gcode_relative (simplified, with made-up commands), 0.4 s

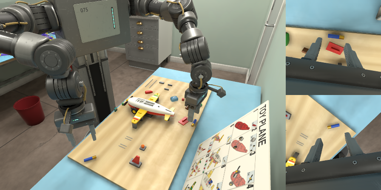R 535 -310 920, -1 1 -100, -31 -95 0, 55. L 648 119 857, -1 0 -100, 26 -97 0, 54. Camera 986 -390 1364, -67 49 -56, 62 79 -4

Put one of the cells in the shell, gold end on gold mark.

T2 G91 G1 X7.9 Y-2.9 Z-5.0 A0.3 B-0.3 C2.3 S54.2
